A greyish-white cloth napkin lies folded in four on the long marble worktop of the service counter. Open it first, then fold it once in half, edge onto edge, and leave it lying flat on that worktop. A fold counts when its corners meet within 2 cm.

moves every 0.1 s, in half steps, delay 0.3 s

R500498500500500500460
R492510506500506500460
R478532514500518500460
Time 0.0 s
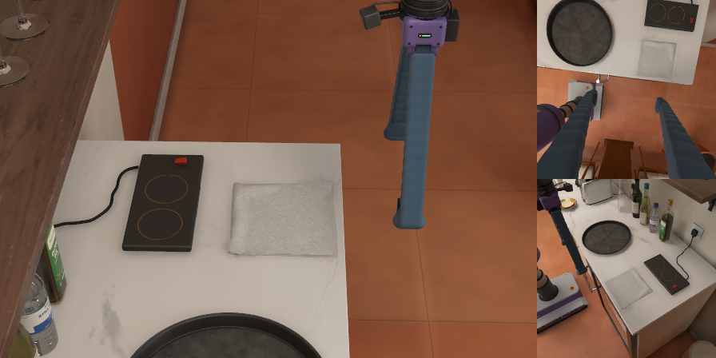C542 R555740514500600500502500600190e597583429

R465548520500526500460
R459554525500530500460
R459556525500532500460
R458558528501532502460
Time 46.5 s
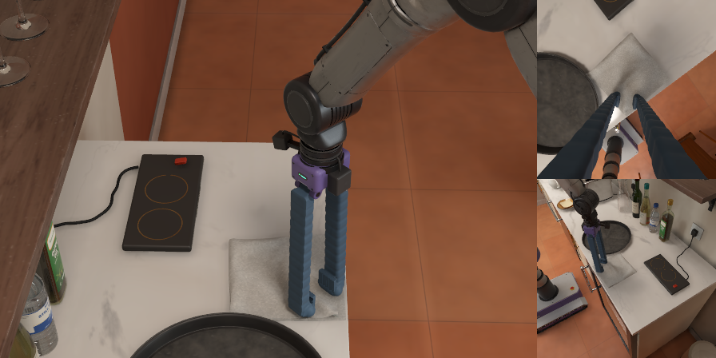C542 R521795500500600500572500569042e564607445

R501498502500500500490
R501498502500500500490
R502498499500500500490
R502496499500500500494
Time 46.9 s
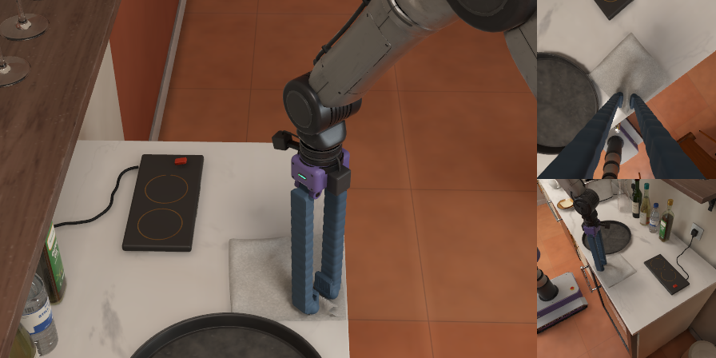C542 R520795500500600500572500569021e564607445

R502496499500500500494
hold
hold
R500498500
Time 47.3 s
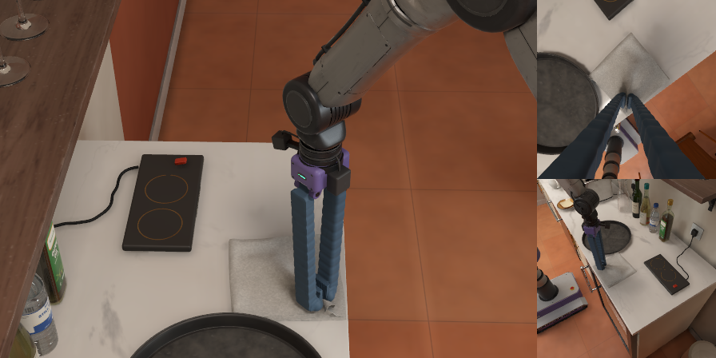C542 R520795500500600500572500569002e564607445

hold
hold
hold
hold
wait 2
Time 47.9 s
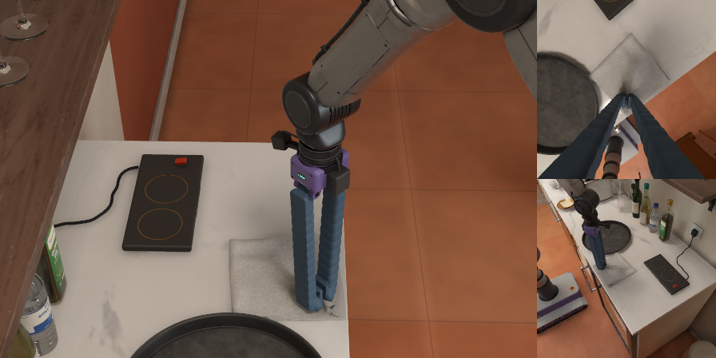C542 R520795500500600500572500569002e564607445

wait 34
R493484500
R480470500
R469456498
R464452499
R477466499
hold
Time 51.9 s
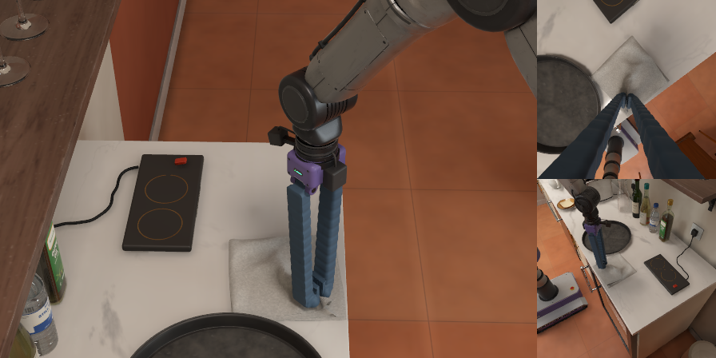C542 R518792500500600500572500569002e564606443

hold
R501498502
R500496500
hold
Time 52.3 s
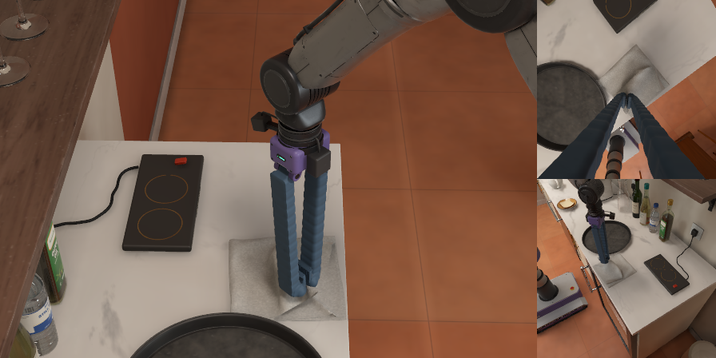C542 R513785499501600500572499569002e563604440

hold
R490480500501512502500
R478464501501526502500
R471454501500534500500
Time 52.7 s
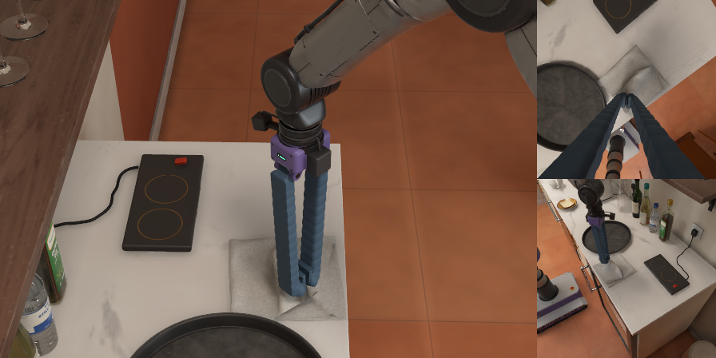C542 R513785499501600500572500569002e563605441

R467454502499536498500
R462456502500536500500
R458460500500536500500
R460460502498536501500
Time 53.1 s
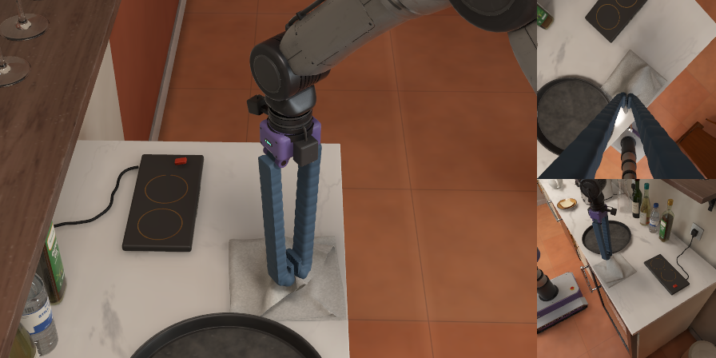C542 R508778500500600500585500553002e563603438

R458462503498536501500
R457464502501536502500
R453468499501536502500
R450472502500538500500
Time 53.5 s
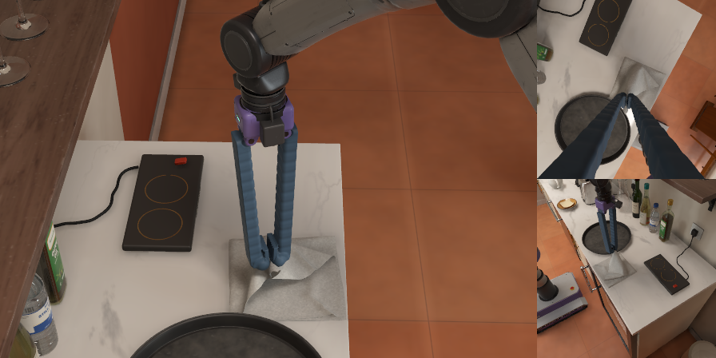C542 R499769500501600500596500528002e560603436

R449478505500538500500
R447490501501536502500
R447502501500536503500
R450516499500536503500
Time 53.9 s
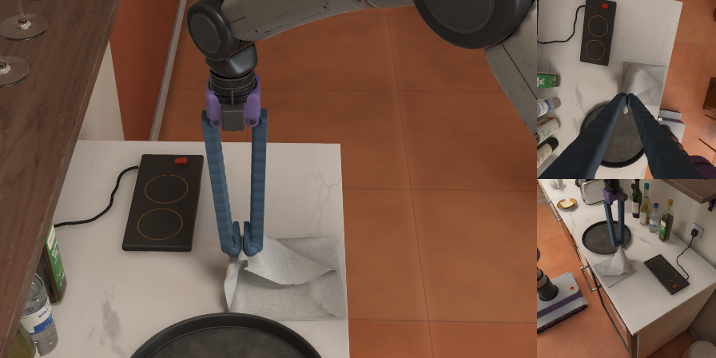C542 R487763500501600500600499499002e556605434

R453526499501536502500
R456530497501536502500
R459534498501536502500
R462538498501536502500
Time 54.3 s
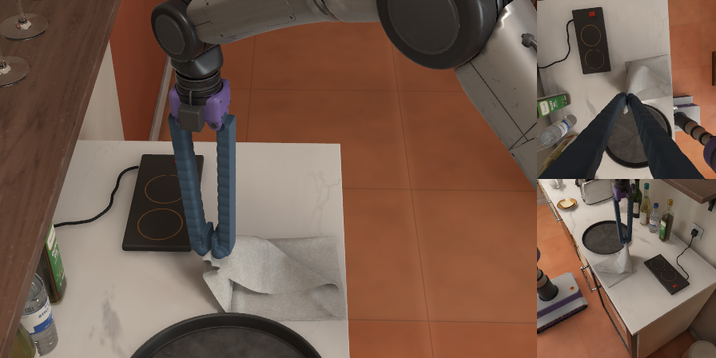C542 R476765500501600500596499471002e549611436

R460536496502536503500
R460534499502536506500
R462532498500536507500
R459532498500536510500
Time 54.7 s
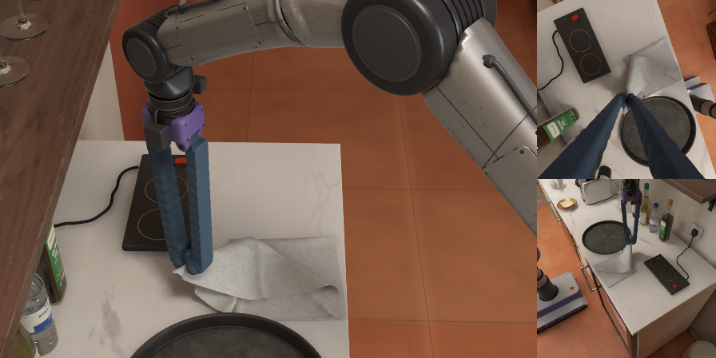C542 R466773499502600499584498446002e541620438

R459532498499534513500
R463532497501534514500
R464532499501534514500
R463532497498526514500
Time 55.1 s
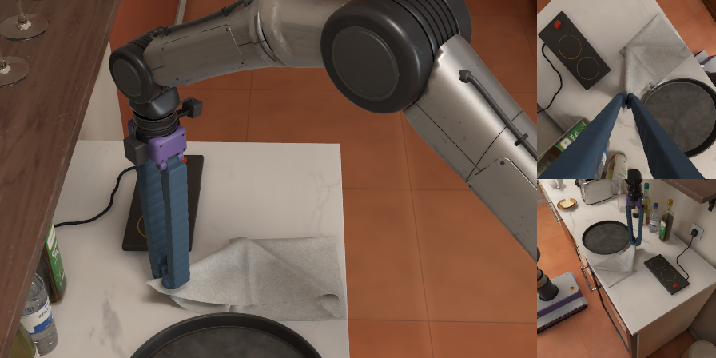C542 R457782499497600499566502424002e536627439

R466532497498516511500
R474526499500508510500
R480516497501502509500
R490506500
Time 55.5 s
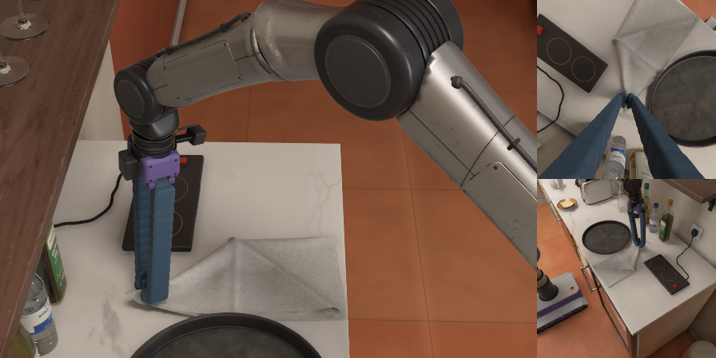C542 R448790498488599500547505412002e534630440

R498500501500500503500
hold
hold
hold
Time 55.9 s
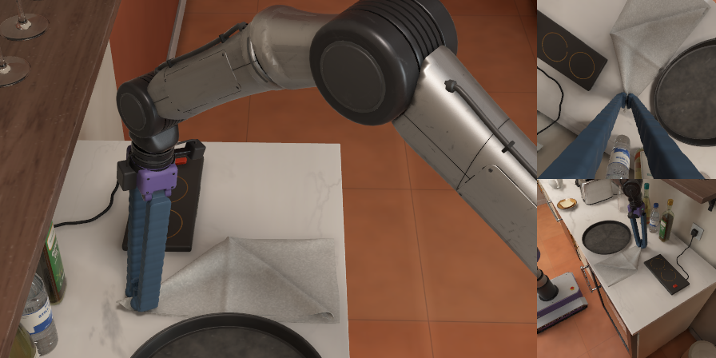C542 R444793498484599500545507411002e533632440

R502496499
R502496499
hold
R502496499
R502496499
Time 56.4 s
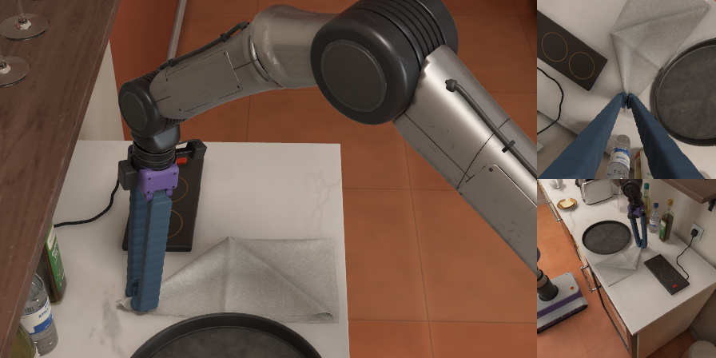C542 R445793498484599500545507411002e533632441

hold
R502496499500500500540
R502496499500500500540
R503496500500500500540
R503496500500500500515
hold
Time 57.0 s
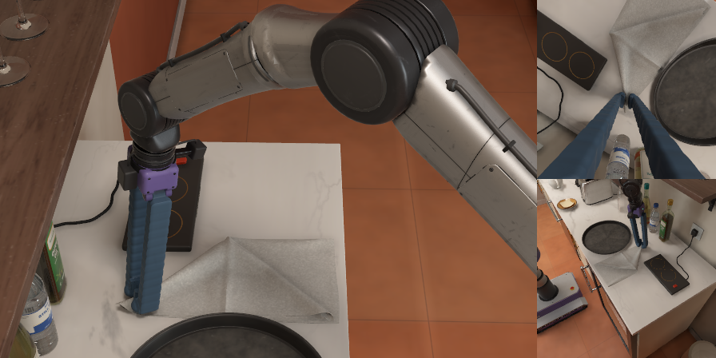C542 R445793498484599500545507411011e533632440

hold
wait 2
R503474500
R504452499501498502512
R512442499503484500500
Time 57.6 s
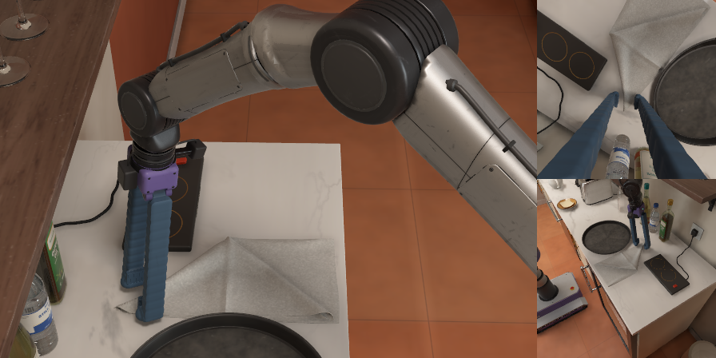C542 R445793498484599500545507411052e533632440

R522450499505472496500
R528462502504466495500
R539470499504466495500
R546474502505466496500
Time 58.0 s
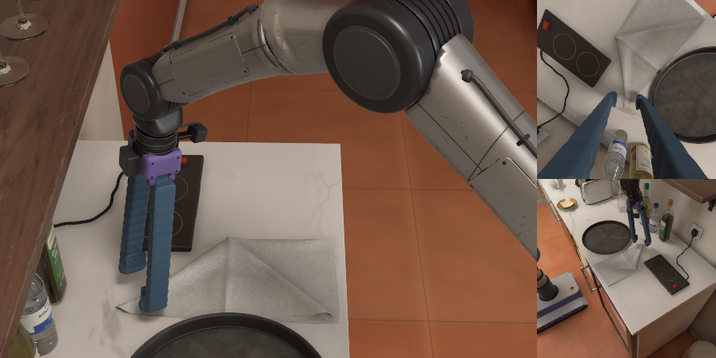C542 R446785498483599501549509413064e536627439

R550478501505466496500
R551482503504466495500
R552484504503464493500
R550486501501464494500
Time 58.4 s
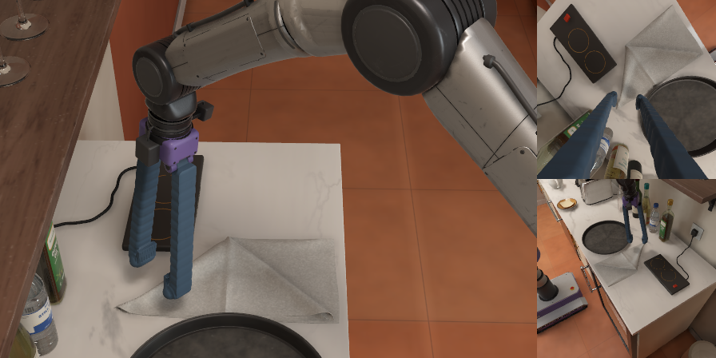C542 R455778498486599501573511432064e541620437

R548486502502466496500
R553490501504466495500
R552492500504466495500
R549492499502466496500
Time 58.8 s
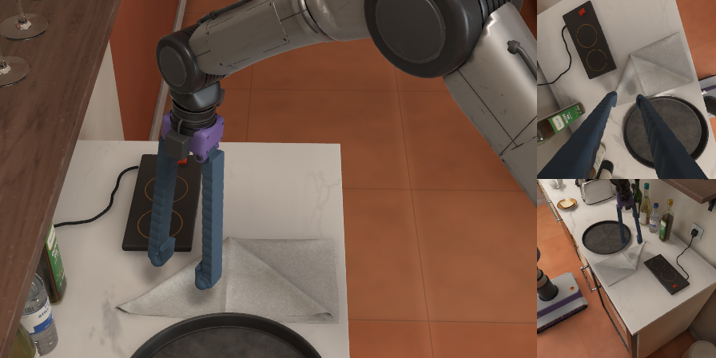C542 R466775499488599500588510455064e546615437

R552494500502466496500
R552496500501466494500
R553498499503466493500
R552500500504466495500
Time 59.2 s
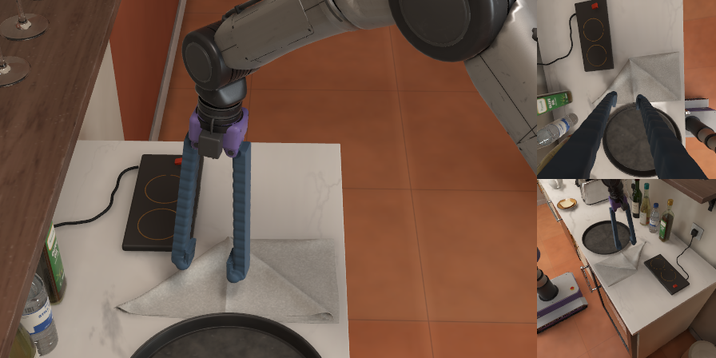C542 R477774499490600500597510480064e552610437

R550502498502466496500
R550502498501466494500
R552506500501466494500
R550508498501466494500
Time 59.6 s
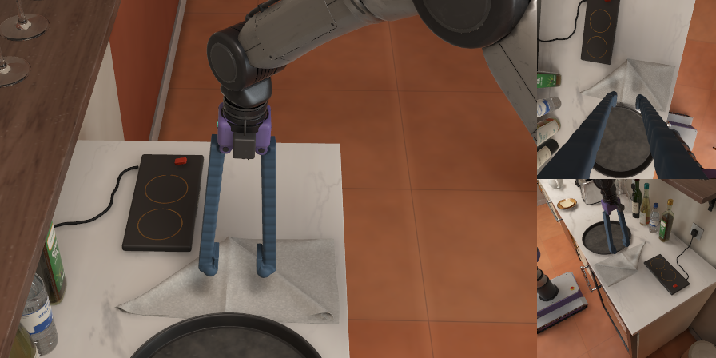C542 R488775499493600501600507507064e556606437

R549506499501466494500
R549510499502466496500
R549512499500466497500
R549512497499466496500
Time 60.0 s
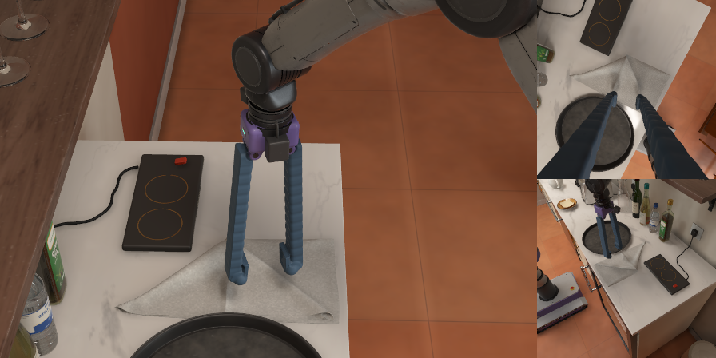C542 R499777499496600500594504533064e560604437

R548516498501466494500
R542516500501468494500
R538512498499474496500
R523506501500484497500
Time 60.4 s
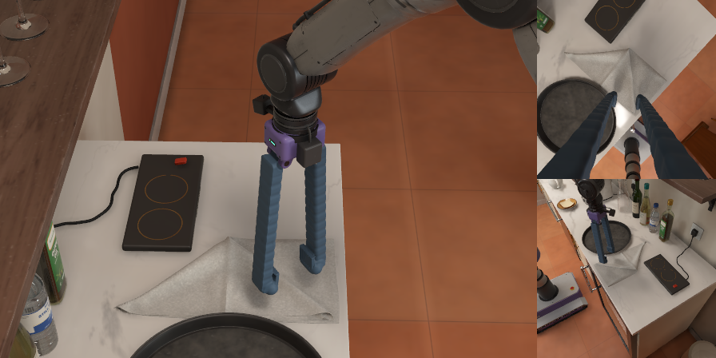C542 R510780499498600500582502557064e564602438

R507502500
hold
hold
hold
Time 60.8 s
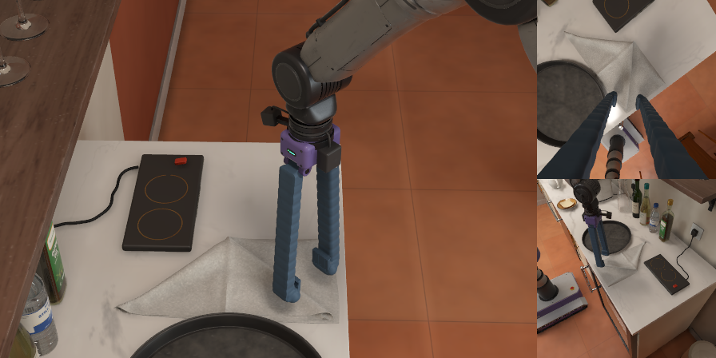C542 R516783499500600500572500570064e566602439

R502496499
R507508493500500500480
R515526479
R518538477
R514540485
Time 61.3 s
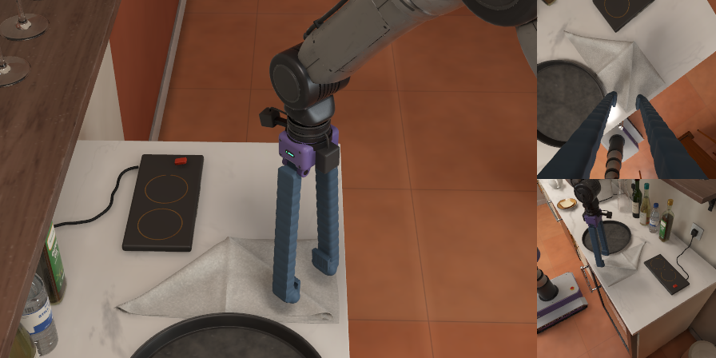C542 R516783499500600500572500569064e566602439

R507534493
R505522496
R502510499
R502504499
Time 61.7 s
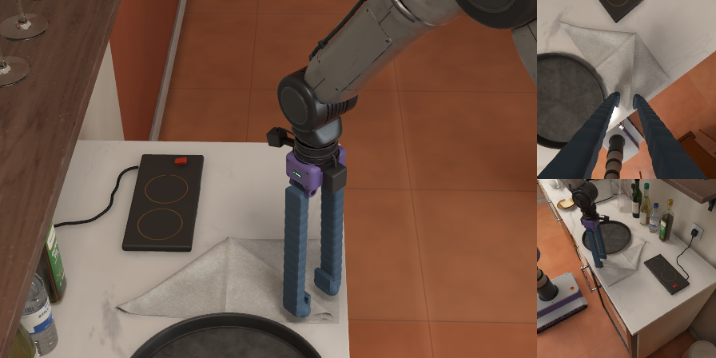C542 R519791495500600500572500569044e564604441

hold
hold
hold
R501498502500500500460
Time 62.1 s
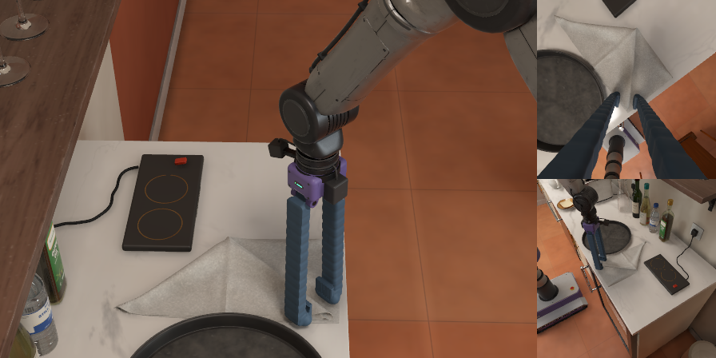C542 R519795495500600500572500569044e563606442

R501498502500500500460
R500498500500500500460
R502496499500500500477
hold
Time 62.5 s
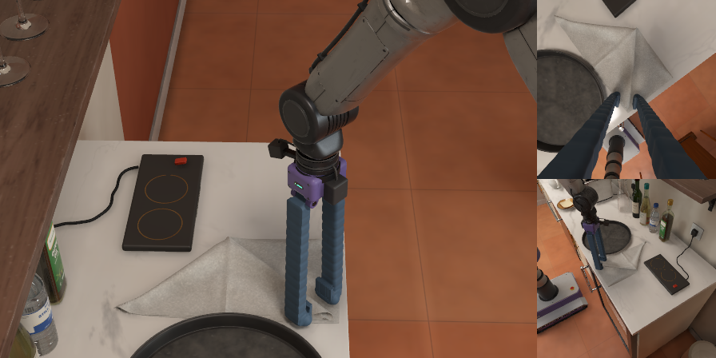C542 R519795495500600500572500569035e563606442

hold
hold
hold
R492486506
R485472513
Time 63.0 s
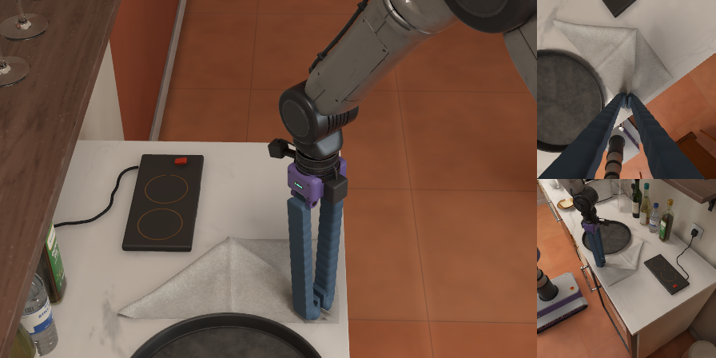C542 R519795495500600500572500569002e563606442

R477458519
R472454523
R481468514
hold
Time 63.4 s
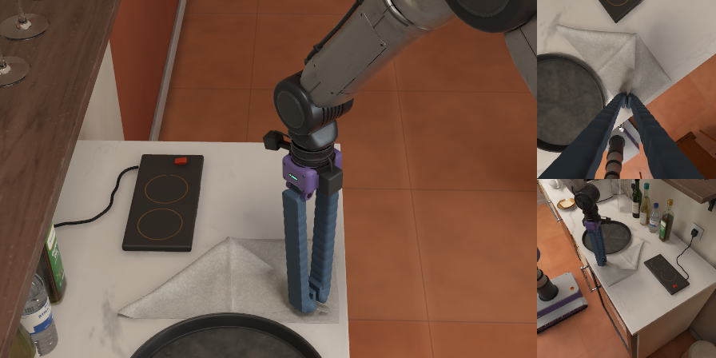C542 R517791497501600500572500569002e563605441

hold
hold
hold
hold
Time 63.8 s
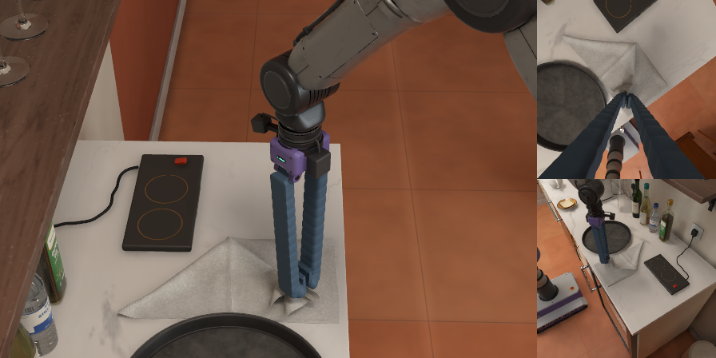C542 R513786499501600500572499569002e563605440

hold
hold
hold
hold
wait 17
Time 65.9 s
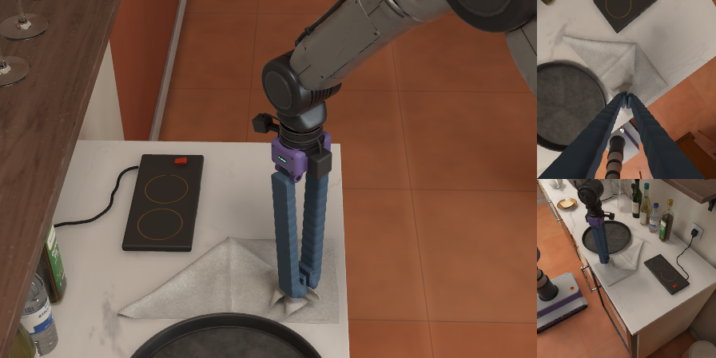C542 R513786499500600500572500569002e563604440

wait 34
R490484507500502500500
R477468516500506500500
R464456526500508500500
R456452532500508500500
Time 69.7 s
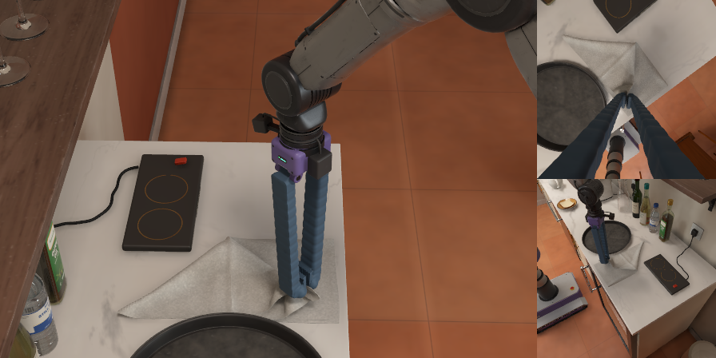C542 R513786499500600500572500569002e563604440

R447446536500510500500
R439444539501510502500
R435446540501510502500
R432448539501512502500
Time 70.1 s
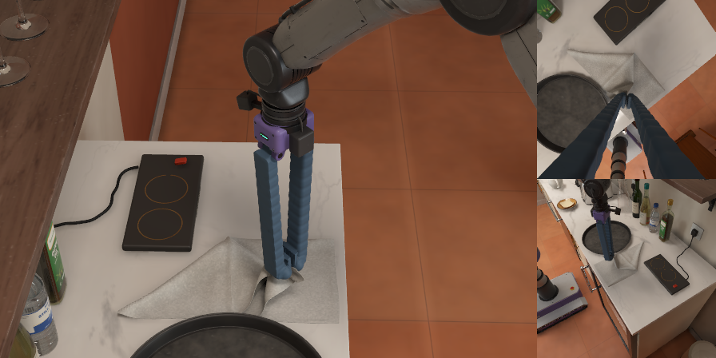C542 R506777504501600500576499565002e561605440

R430450540501512502500
R432452542501510502500
R430458546502510503500
R429468549502512503500
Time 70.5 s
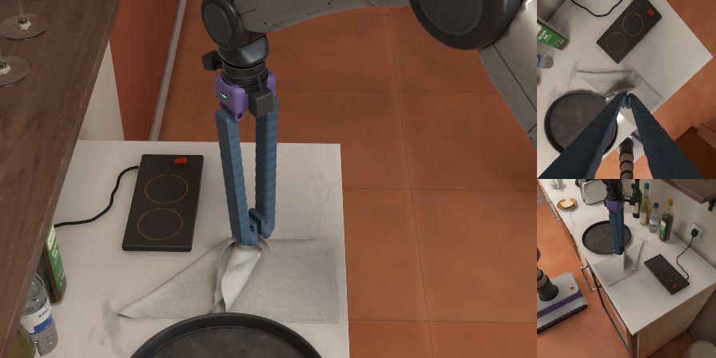C542 R491765513501600500581499559002e556611442

R435482554502512503500
R442496557502510503500
R450508558501508504500
R460516558501508504500
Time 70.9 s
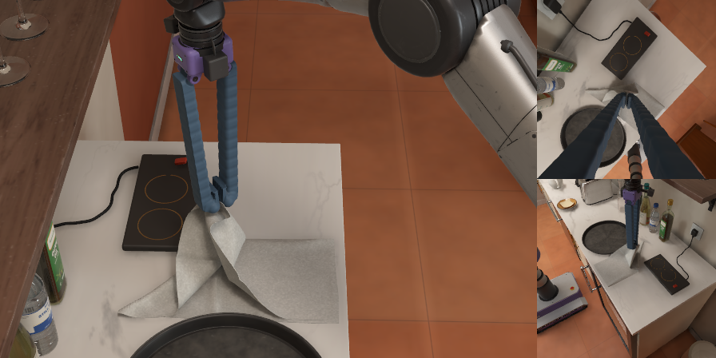C542 R477757521501600499585499553002e547624448

R465522557502508506500
R464530563506510508500
R463536571508512511500
R462542577512512513500
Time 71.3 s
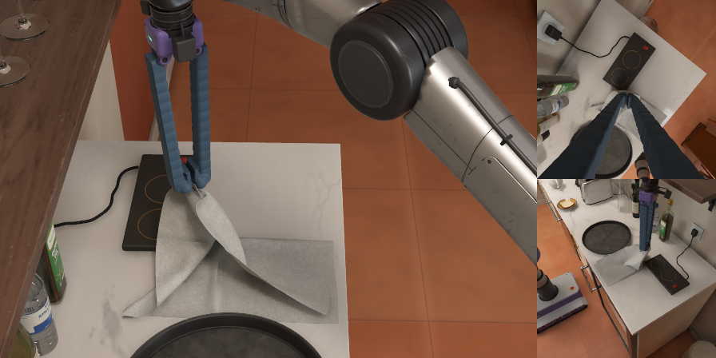C542 R464757534501600499589500546002e539646457

R461546580518512514500
R463546579521512515500
R464546580520510518500
R469548577517510517500
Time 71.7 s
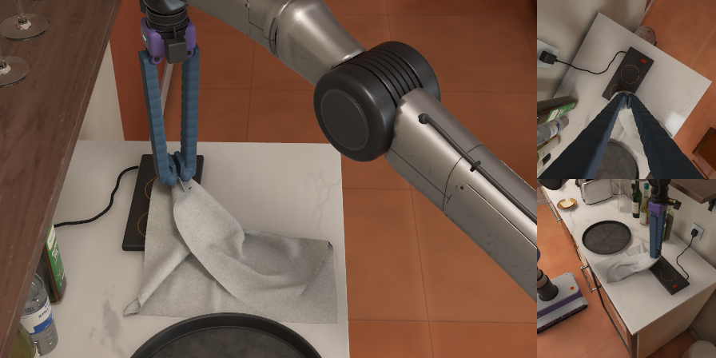C542 R456766548494600503592504538002e536667465

R471546570517510517500
R476542559515508514500
R484536546511508512500
R490526534510506510500
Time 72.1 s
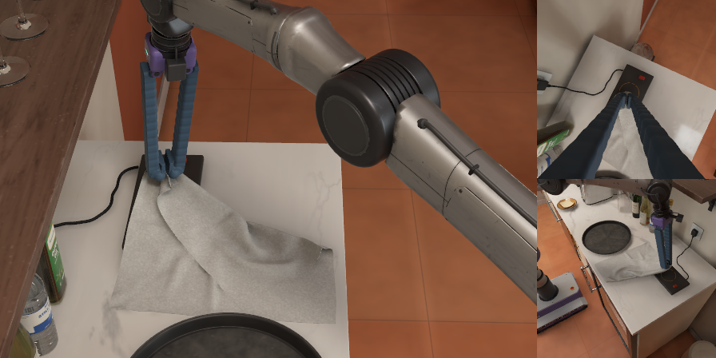C542 R449777564485598515595509531002e537670467

R495516524507504507500
R499504513
hold
hold
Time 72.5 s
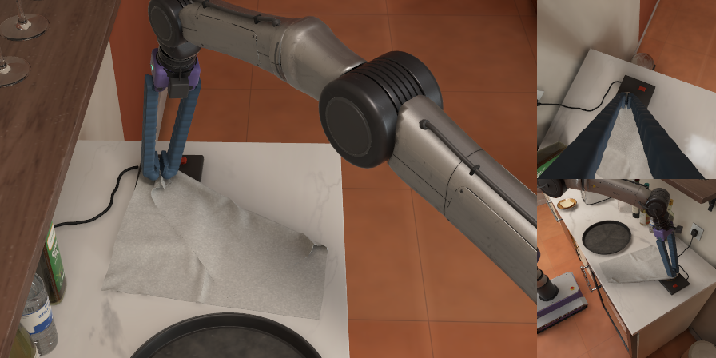C542 R444785574479595524595515527002e538670468

hold
hold
hold
hold
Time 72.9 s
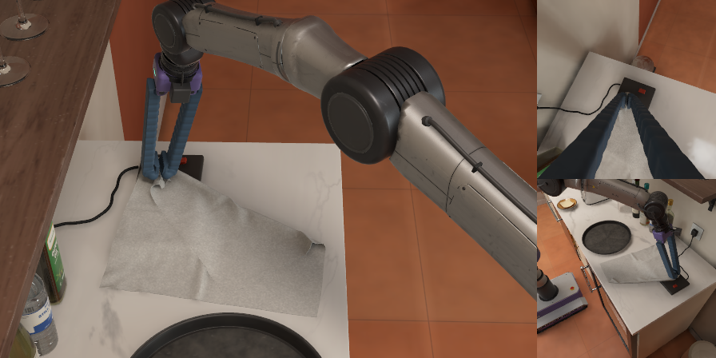C542 R444786576477594525595516526002e538669468

hold
hold
hold
hold
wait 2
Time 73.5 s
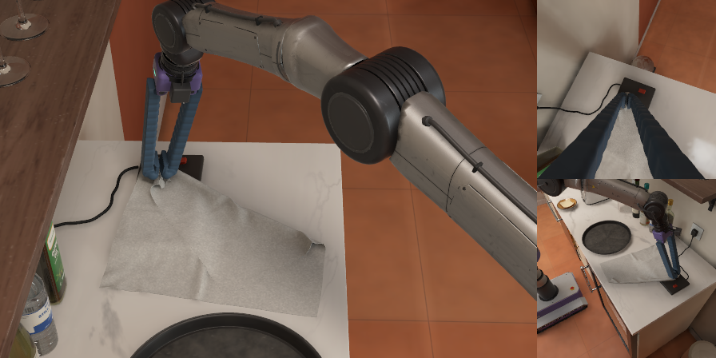C542 R444786576477594525595516526002e538669468

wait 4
R502496499500500500540
R502496499500500500540
R500496500500500500540
R501496502500500500540
R503498500
hold
hold
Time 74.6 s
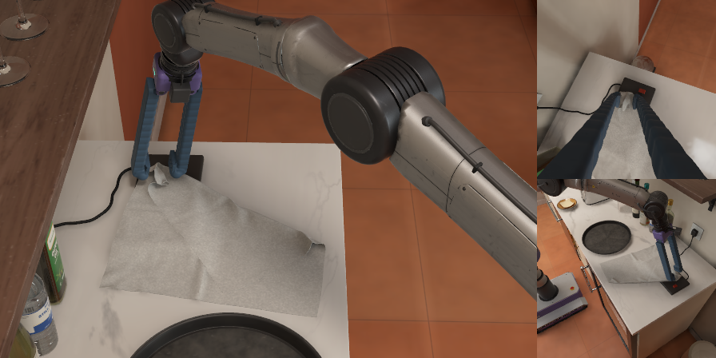C542 R444786576477594526595516526046e538670468

hold
hold
R502496499
hold
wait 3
